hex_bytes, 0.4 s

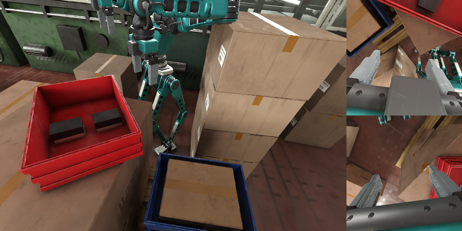R -303 217 853, 0 100 0, 62 0 -79, 94. L -80 271 516, 0 100 0, -61 0 79, 94. Camera 1349, 5 66 75, 100 -7 0

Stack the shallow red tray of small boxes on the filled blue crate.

8008008008008008000008937898287F983F81C33C
